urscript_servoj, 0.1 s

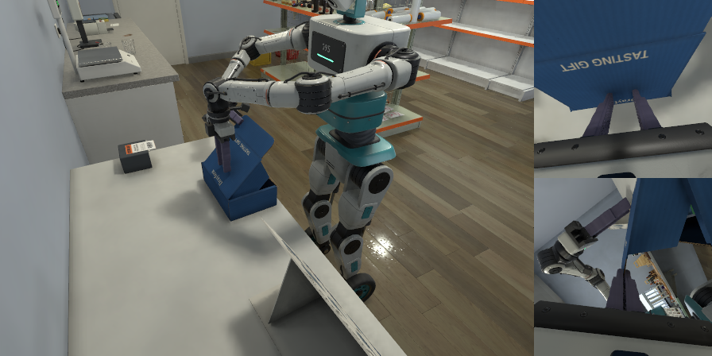R joints 68 53 -100 86 5 62 8, 432 -76 1005, -9 100 1, -66 -5 -75, 2. L joints 89 11 -97 68 91 -82 60, 541 48 924, 0 0 -100, -7 100 0, 40. Torso joints 408. Base. Camera 761 954 1522, -31 -75 -58, -92 39 -1
servoj([1.1822, 0.9231, -1.7534, 1.4976, 0.0792, 1.0842, 0.1448]) # right
rq_move(252) # right
servoj([1.5478, 0.1996, -1.7015, 1.1800, 1.5959, -1.4376, 1.0508]) # left
rq_move(176) # left
set_torso([0.408])
set_base([0.000, 0.000, 0.0000])

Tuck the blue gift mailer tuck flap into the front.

servoj([1.1670, 0.9137, -1.7470, 1.4791, 0.0794, 1.0844, 0.1193]) # right
rq_move(255) # right
servoj([1.5441, 0.1898, -1.7000, 1.1542, 1.5951, -1.4377, 1.0350]) # left
rq_move(175) # left
set_base([0.000, 0.000, 0.0005])
